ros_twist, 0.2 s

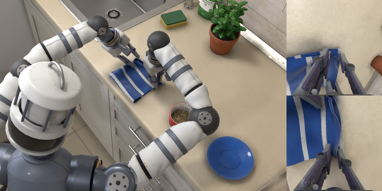R 468 -278 31, 16 -2 -99, 65 -75 12, 14. L 548 -178 37, 25 -46 -86, 69 -53 48, 26. Camera -342 -306 1048, 58 5 -81, 14 -99 4

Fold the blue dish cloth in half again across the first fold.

right_twist: {linear: {x: -0.009, y: -0.004, z: 0.093}, angular: {x: -0.01, y: 0.02, z: -0.01}}
right_gripper: {position: 0.040}
left_twist: {linear: {x: -0.013, y: 0.023, z: 0.088}, angular: {x: 0.01, y: -0.02, z: 0.00}}
left_gripper: {position: 0.039}
